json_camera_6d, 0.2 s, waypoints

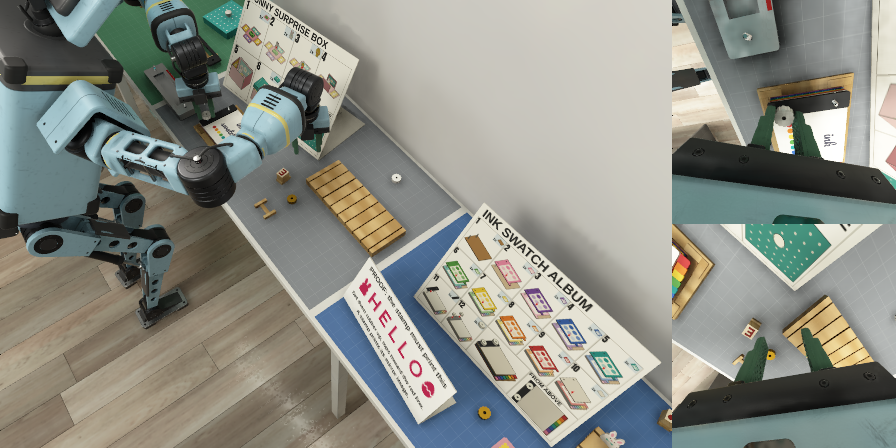R -74 -196 1373, 0 54 84, 99 -11 7, 46. L -366 -311 1506, 0 54 84, 97 -20 13, 24. Base. Camera 1168, 0 -54 -84
{"right": {"position": [-0.074, -0.196, 1.373], "rotation": [-0.132, -0.837, 0.531, 0.991, -0.109, 0.075], "gripper": 0.046}, "left": {"position": [-0.366, -0.311, 1.506], "rotation": [-0.237, -0.819, 0.523, 0.971, -0.198, 0.131], "gripper": 0.024}, "base": [0.000, 0.000, 0.000]}

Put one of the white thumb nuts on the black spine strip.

{"right": {"position": [-0.074, -0.196, 1.373], "rotation": [-0.120, -0.836, 0.536, 0.993, -0.101, 0.064], "gripper": 0.046}, "left": {"position": [-0.366, -0.308, 1.510], "rotation": [-0.236, -0.819, 0.523, 0.972, -0.198, 0.128], "gripper": 0.018}, "base": [0.000, 0.000, 0.000]}
